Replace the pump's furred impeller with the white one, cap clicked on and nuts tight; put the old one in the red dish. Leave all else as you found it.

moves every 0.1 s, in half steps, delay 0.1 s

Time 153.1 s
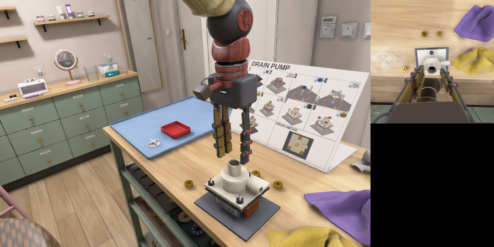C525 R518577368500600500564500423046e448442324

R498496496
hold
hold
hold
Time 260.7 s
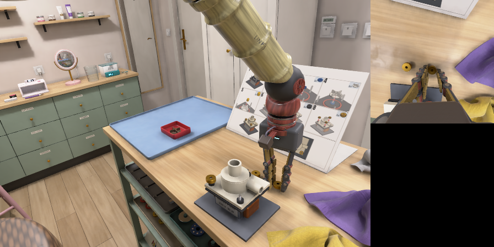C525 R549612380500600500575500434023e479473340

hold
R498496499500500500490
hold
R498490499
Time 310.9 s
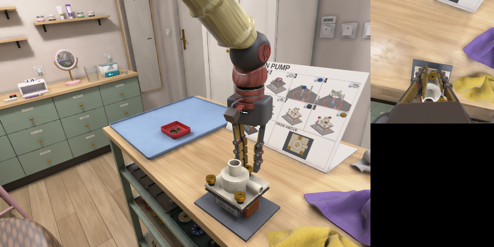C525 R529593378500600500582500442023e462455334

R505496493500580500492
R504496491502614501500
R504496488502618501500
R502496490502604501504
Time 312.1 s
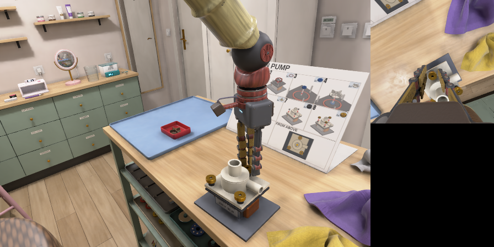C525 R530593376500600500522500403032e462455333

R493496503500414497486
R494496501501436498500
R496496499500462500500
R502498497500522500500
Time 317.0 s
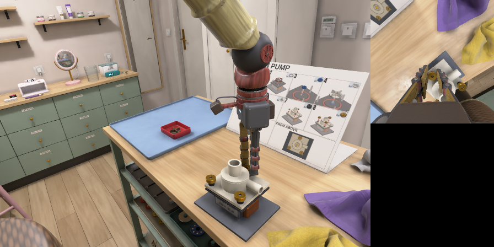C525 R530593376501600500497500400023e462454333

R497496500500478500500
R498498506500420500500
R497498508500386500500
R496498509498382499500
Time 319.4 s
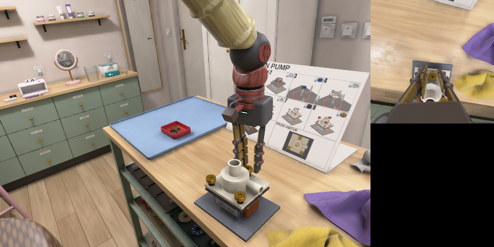C525 R529593378500600500579500439025e462455334

R500498497500522500500
R503498492500580500500
R505498489502614501493
R504498488502618501504
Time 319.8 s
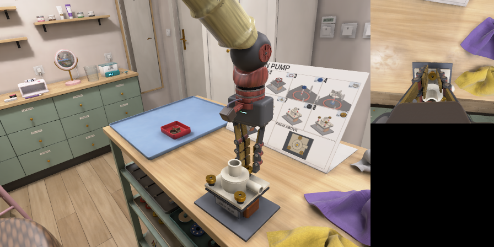C525 R530593377500600500562500421022e462455334

R501498488500604500500
R499496492500586500514
R497496493500566500510
R498496496500540500500
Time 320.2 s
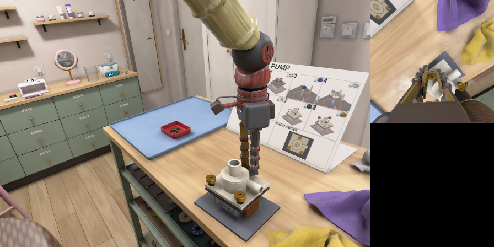C525 R530593376500600500503500400022e462455333

R497496500500478500500
R498498506500418500500
R497498508500384500500
R496498509498382499500
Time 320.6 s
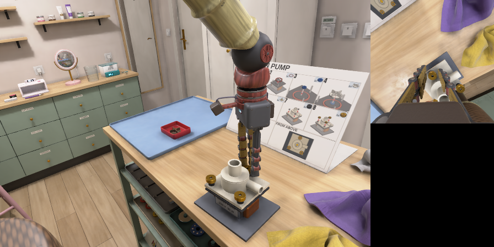C525 R530593376500600500512500401034e462455333

R494496505500396497500
R493496503501414498486
R494496501500436500500
R497496500500462500500
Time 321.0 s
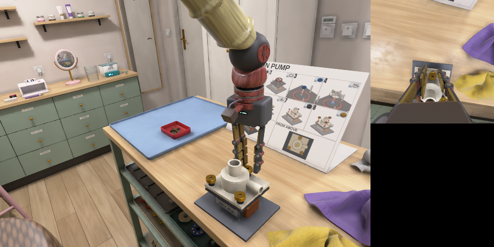C525 R529593378500600501579500439026e462455334

R501498498500522500500
R505498493500582500500
R506498492502614501500
R502496490502618501492
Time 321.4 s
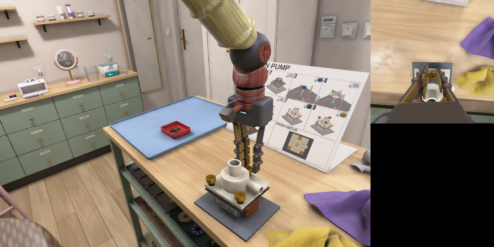C525 R530593377500600500561500421023e462455334

R502496490502604501500
R499496492500586500515
R499496494500564500509
R498496496500538500500
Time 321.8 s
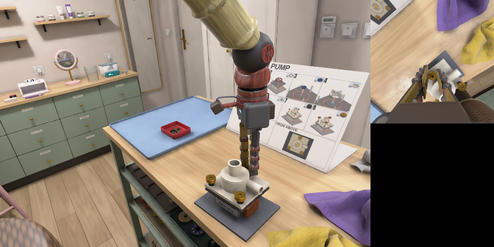C525 R530593376500600500497500400022e462455333

R497496500500478500500
R497498505500420500500
R497498508500386500500
R495498507500382500500
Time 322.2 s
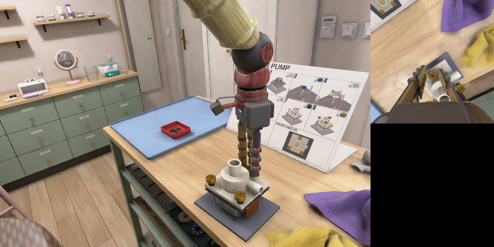C525 R530593376500600500522500402033e462455333

R495496507500396497500
R495496504500414497486
R494496501500436500500
R496498499500462500500
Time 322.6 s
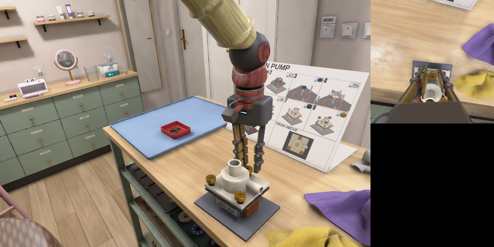C525 R529593378501600500579500439025e462455334

R500498497500522500500
R503498492502580501500
R505498489502614501500
R504498488502618501492
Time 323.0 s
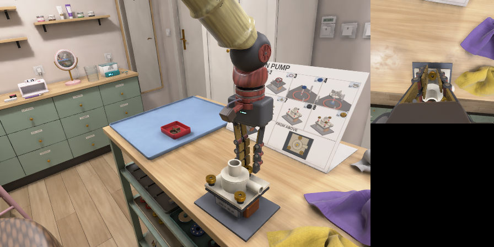C525 R530593377500600501561500421023e462455334

R501498491500604500500
R499498492500586500514
R499498494500564500509
R498498496502546501500
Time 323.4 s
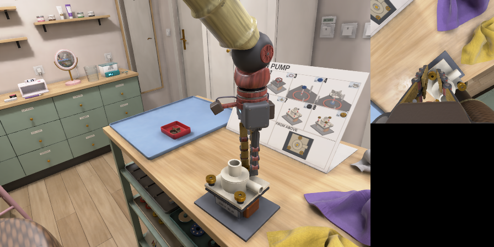C525 R530593376500600500497500400023e462455333

R498496496500526500500
R498496496500510500500
hold
hold
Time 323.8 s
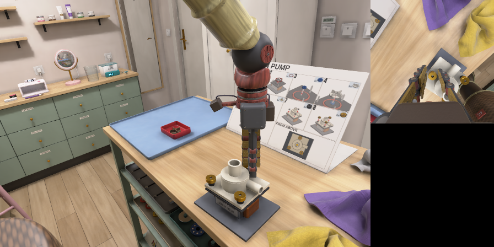C525 R530593375500600500481500402033e462455333

hold
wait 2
R499496502500452500500
R498496506498406499500
R496496509498380499500
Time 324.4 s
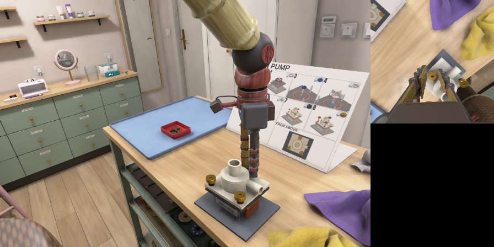C525 R530593376500600500502500400032e462455333

R494498508500382500500
R495496507500396500500
R495496504501416498486
R496496502501436498500
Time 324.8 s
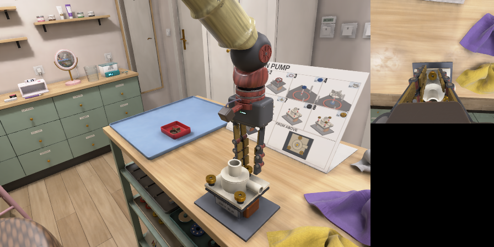C525 R529593378500600500571500430032e462455334

R496498499500462500500
R501498496500522500500
R505498493500582500500
R505496489500614500500
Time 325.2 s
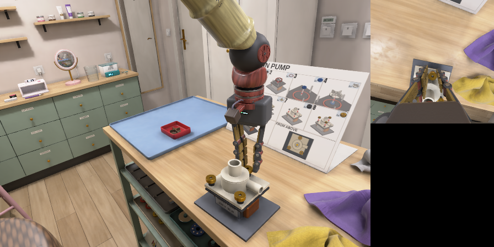C525 R529593378500600500576500435024e462455334

R504496488502618501491
R501496488502604501500
R500496490500586500509
R499496492500564500500
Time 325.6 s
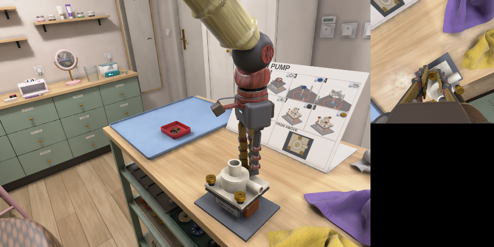C525 R530593376500600500510500400023e462455333

R498496496500538500500
R497496500500478500500
R498496506500418500500
R497498508500386500500
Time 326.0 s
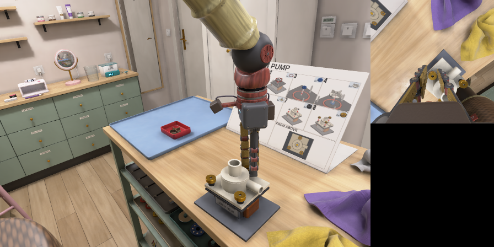C525 R530593376500600500502500400032e462455333

R494498508498382499500
R494498505500396497500
R495496504501414498486
R494496501500436500500
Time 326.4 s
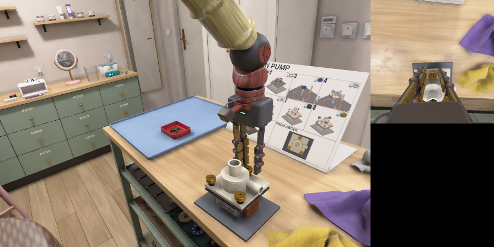C525 R529593378500600500571500430032e462455334

R497496500500462500500
R501498496500522500500
R505498493500582500500
R505496489502614501500
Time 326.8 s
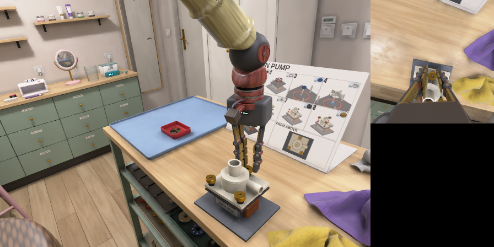C525 R529593378500600500576500435023e462455334

R504496488502618501500
R501496488502604501493
R500496490500586500515
R497496493500564500510
